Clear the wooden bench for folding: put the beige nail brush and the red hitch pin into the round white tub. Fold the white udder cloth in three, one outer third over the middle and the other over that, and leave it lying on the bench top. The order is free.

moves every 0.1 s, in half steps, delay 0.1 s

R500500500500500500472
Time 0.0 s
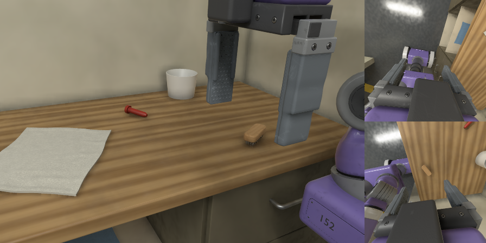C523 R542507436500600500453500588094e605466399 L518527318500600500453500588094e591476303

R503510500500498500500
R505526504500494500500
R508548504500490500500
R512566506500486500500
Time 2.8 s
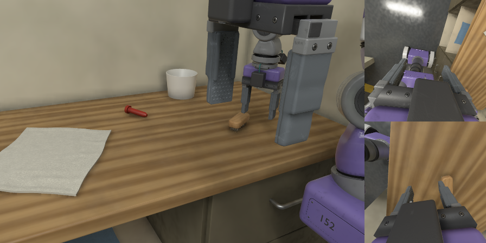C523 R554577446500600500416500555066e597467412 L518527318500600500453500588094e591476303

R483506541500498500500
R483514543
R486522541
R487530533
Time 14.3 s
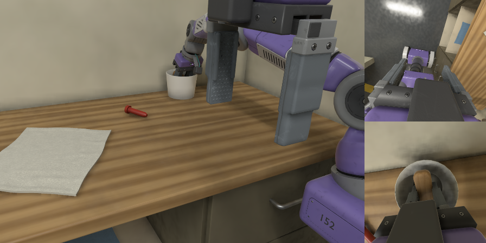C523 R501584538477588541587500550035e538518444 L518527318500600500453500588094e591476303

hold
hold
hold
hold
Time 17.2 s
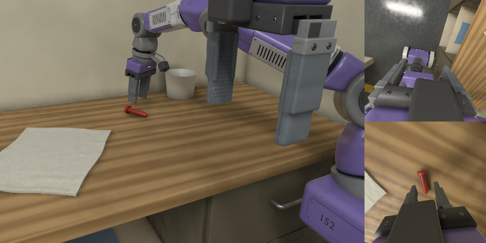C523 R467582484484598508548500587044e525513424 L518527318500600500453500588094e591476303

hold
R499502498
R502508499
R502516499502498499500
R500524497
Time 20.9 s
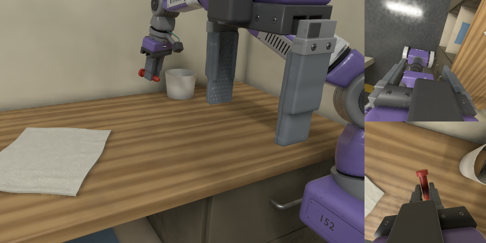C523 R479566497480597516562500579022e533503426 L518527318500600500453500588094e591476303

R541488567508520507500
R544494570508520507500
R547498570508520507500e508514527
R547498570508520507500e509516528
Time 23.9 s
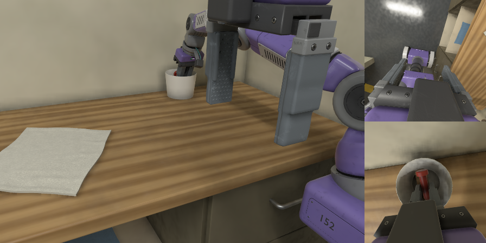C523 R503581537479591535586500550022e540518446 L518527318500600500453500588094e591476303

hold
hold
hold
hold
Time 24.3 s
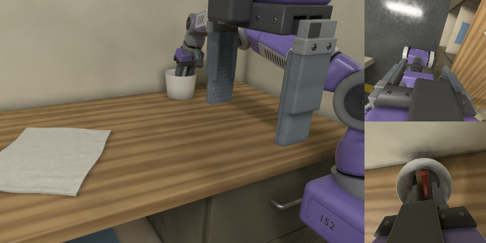C523 R503581537479591535586500550035e540518446 L518527318500600500453500588094e591476303

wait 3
R499480498
R499458496
R496436485500498500500
R490426470500494500500
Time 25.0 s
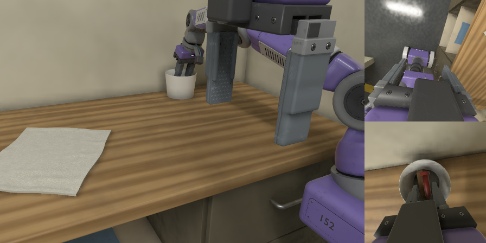C523 R503576536479591535586500550035e540516445 L518527318500600500453500588094e591476303

R471438449500488500500e488452459
R450458432500482500500e481456449
R440480425499478498500e481462449
R435494426499476498500e483470455
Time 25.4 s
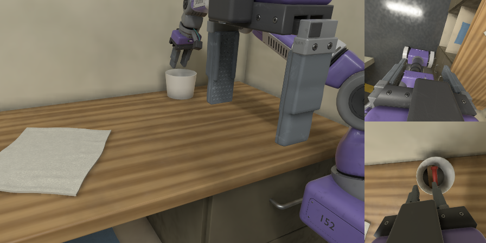C523 R496563526476591534582500558035e538506437 L518527318500600500453500588094e591476303

R433502430500476500500e484478459
R432504429500474500500e486484463
R431504430501474502500e487490467
R429508428501476502500
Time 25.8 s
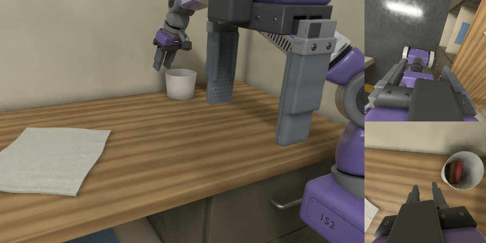C523 R482563510471591529570500572035e535501428 L518527318500600500453500588094e591475303

R431510430500476500500
R430512433500474500500
R430514433501474502500
R432514431501476502500
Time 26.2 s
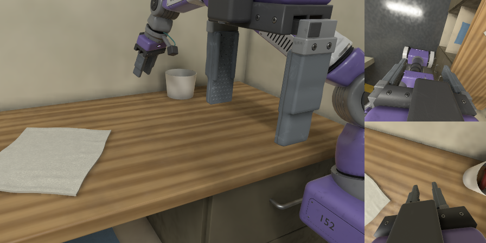C523 R467565495465591523555500584035e532500422 L518527318500600500453500588094e591476303

R431514430500476503500
R429516428500476503500
R432518429501476502500
R432518429501476502500
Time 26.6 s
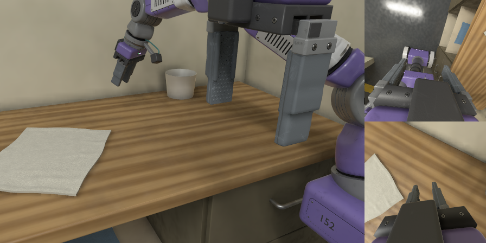C523 R452568479460590517539500592035e528503417 L518527318500600500453500588094e591476303

R435524429500476503500
R436530431500478503500
R440536433500478503500
R443540433500478503500e474542482
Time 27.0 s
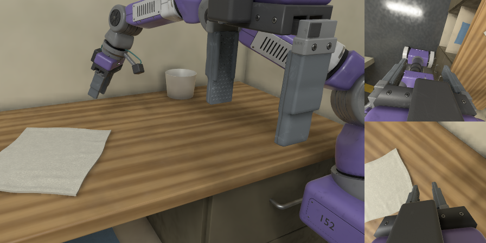C523 R438573464457590510522500598035e523509414 L518527318500600500453500588094e591476303

R444544434501480504500
R446548433501482504500
R457542445500484503500
R469528463498488501500
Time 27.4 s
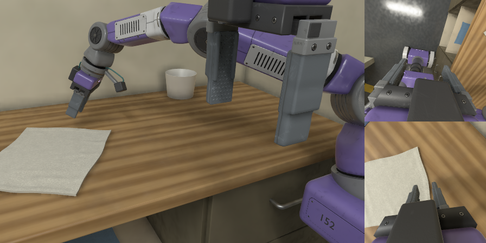C523 R426583449454589503506500600035e518519411 L518527318500600500453500588094e591475303

R485512484
R496504495
R499500498501500502500
hold
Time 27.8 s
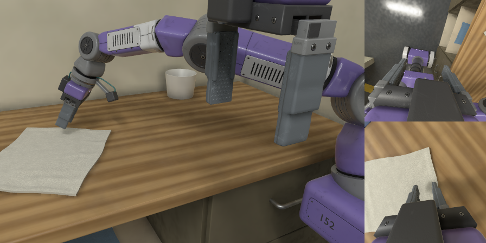C523 R422587444453588500501501600035e516525411 L518527318500600500453500588094e591476303

hold
R501502504500500500515
R502508506
R499514506
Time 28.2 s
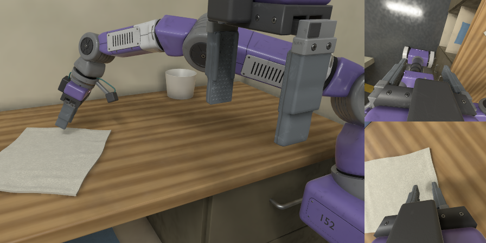C523 R422587444453588501501500600035e516524410 L518527318500600500453500588094e591476303

R499516506
R499516506
R499514506
R500510503
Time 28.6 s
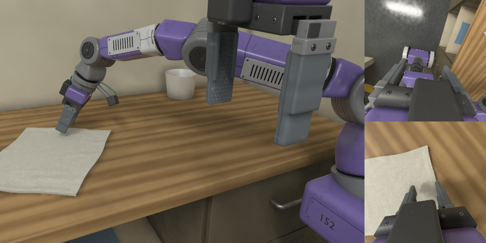C523 R422590445453588500501500600050e516527411 L518527318500600500453500588094e591476303

R500508500
R499508498
R500508500
hold
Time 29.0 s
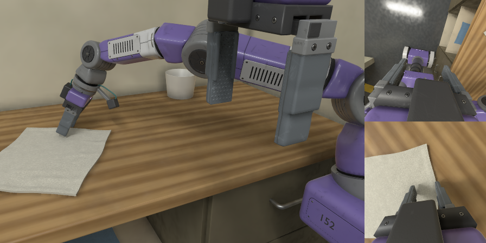C523 R422592445453588500501500600050e515528412 L518527318500600500453500588094e591476303

hold
hold
R500502497
R501502494
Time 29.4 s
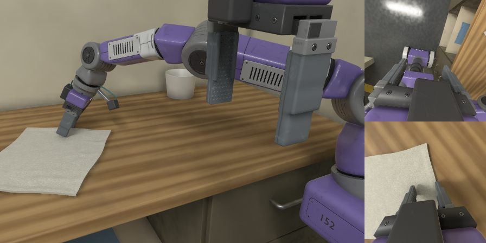C523 R422593445453588500501500600050e515528412 L518527318500600500453500588094e591476303

R499502496
R498504497
hold
hold
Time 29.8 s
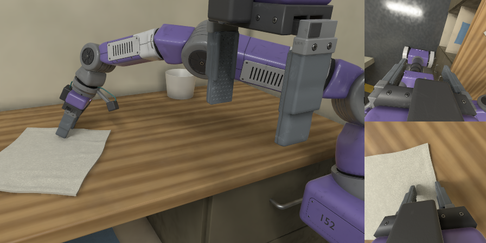C523 R422593445453588500501500600050e515528411 L518527318500600500453500588094e591476303

R500504500500500500497
hold
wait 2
R500504500499500498497
hold
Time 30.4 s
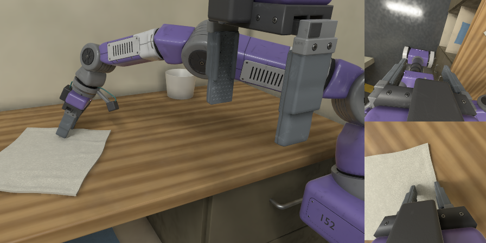C523 R422593444453588500501500600045e515528411 L518527318500600500453500588094e591476303

R500504500500500500497
hold
R500504500500500500497
R500504500
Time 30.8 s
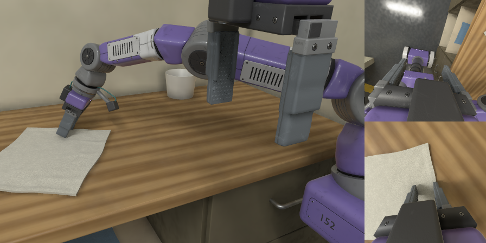C523 R422593444453588500501500600039e515528411 L518527317500600500453500588094e591476303

R500504500500500500497
hold
R500504500500500500497
hold
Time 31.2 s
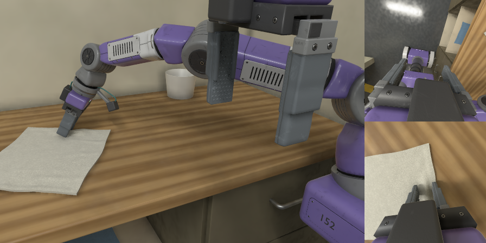C523 R422593444453588500501500600034e515528411 L518527318500600500453500588094e591476303

R500504500500500497497
hold
R500504500500500500497
hold
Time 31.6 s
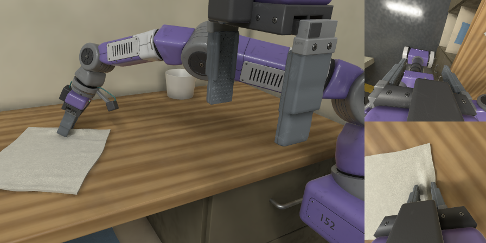C523 R422593444453588501501500600028e515529411 L518527318500600500453500588094e591476303

R500504500500500500497
hold
R501504502500500500497
hold
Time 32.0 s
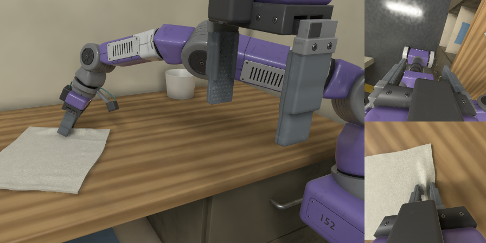C523 R422593444453588500501500600023e515528411 L518527318500600500453500588094e591476303

R500504500500500500497
hold
R500504500499500498497
hold
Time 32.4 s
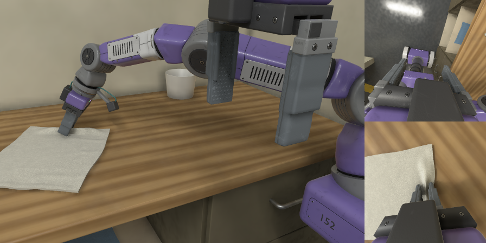C523 R422593444453588500501500600017e515528411 L518527318500600500453500588094e591476303

R500504503500500500497
hold
R500504500502500499497
hold
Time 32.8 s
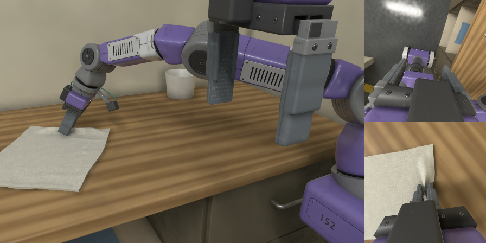C523 R422593444453588500501500600012e515528412 L518527317500600500453500588094e591476303

R500504500500500500497
hold
R500504500500500500497
hold
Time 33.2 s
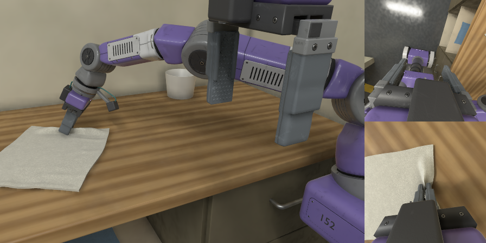C523 R422593444453588501501500600005e515528411 L518527318500600500453500588094e591476303

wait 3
R500498497
R501492494502500499500
R499484493504500499500
R498476491506500501500
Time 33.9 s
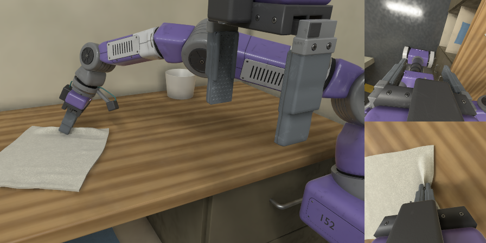C523 R422593444453588501501499600005e515527410 L518527318500600500453500588094e591476303

R499474486506500501500
R501474484506500498500
R498474484507500499500
R499474486507500499500
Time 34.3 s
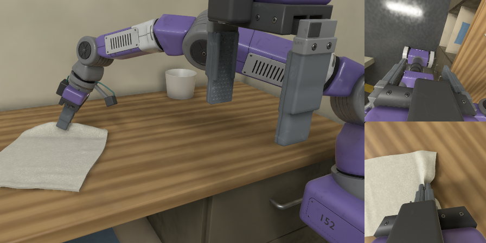C523 R422587441453588505501495600005e516522407 L518527318500600500453500588094e591476303

R499476483507500499500
R499476483510500500500
R498478481510500500500
R501478482510500500500
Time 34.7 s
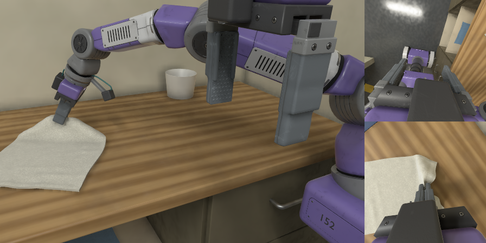C523 R421582437453588510501489599005e516517401 L518527318500600500453500588094e591476303

R501480482512500499500
R498480481513500500500
R500482480512500499500
R501482479512500499500
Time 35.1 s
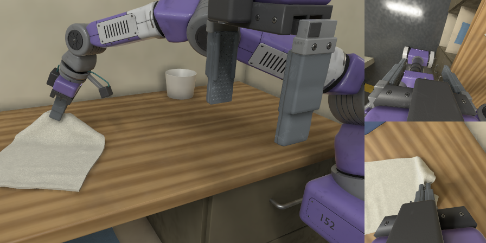C523 R421578433453587517501481598005e517513395 L518527318500600500453500588094e591476303

R501482479513500500500
R498482478513500500500
R499488483510500500500
R499492486507500499500
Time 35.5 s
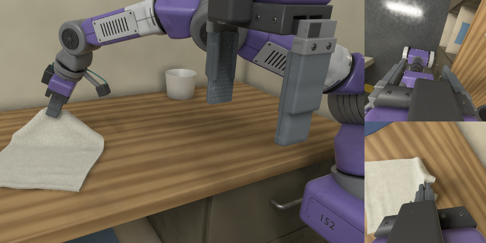C523 R422574429453585525501472596005e518511388 L518527318500600500453500588094e591476303

hold
hold
hold
hold
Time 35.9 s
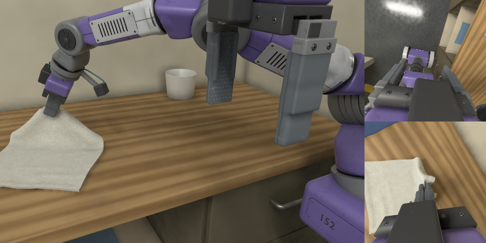C523 R421572427454584527501469595005e518510386 L518527318500600500453500588094e591476303

hold
hold
hold
hold
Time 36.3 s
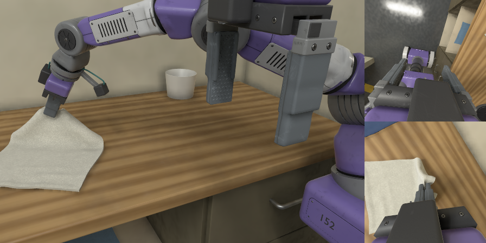C523 R421573427454584527501469595005e518510386 L518527318500600500453500588094e591476303

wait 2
R506502508497504500500
R514504515494506499500e502496503
R523508523490510500500e506488508
R531510527486512501500e509482515
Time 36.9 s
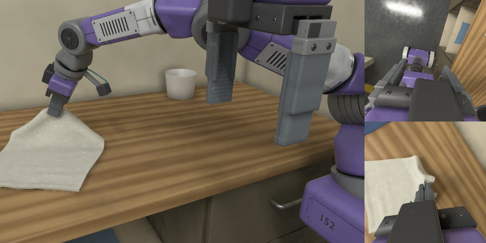C523 R423573429455585526503472596005e518510386 L518527318500600500453500588094e591476303

R536510530484514499500
R539510528484514499500
R540508525486514498500
R538508523486514498500
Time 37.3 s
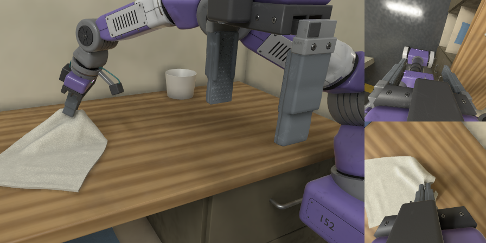C523 R431575435457588521514483598005e521505390 L518527318500600500453500588094e591476303

R538510523486516498505
R538510523487516500500
R538508523490516500500
R540508522490516500500
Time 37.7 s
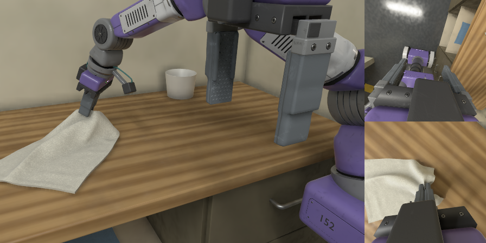C523 R440578441460590517525493597005e524501394 L518527318500600500453500588094e591476303

R542508521490516500500
R543510517492516499500
R544510514492516499500
R545508513492516499500
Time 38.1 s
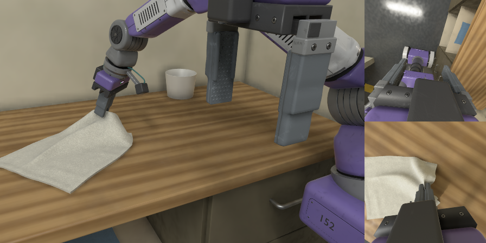C523 R449580445462591516536499593005e527496396 L518527318500600500453500588094e591476303

R546508510492516499500
R545508509492516499500e514480499
R545508506494516499500e515482496
R546508504494516499500e516480498
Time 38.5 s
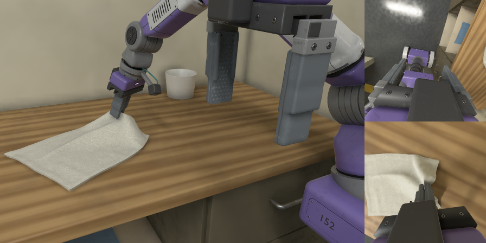C523 R459581447464592515547505588005e531492397 L518527318500600500453500588094e591476303

R547506502494516499500
R546504500494516499500
R547506499495514496500
R546504500495514496500
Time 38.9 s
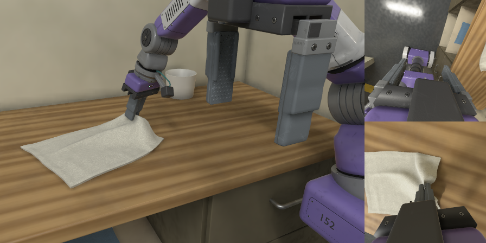C523 R469583448466593515557508582005e535487397 L518527318500600500453500588094e591475303

R537504499496512498500
R527504499499510498500
R513504497
R504502499
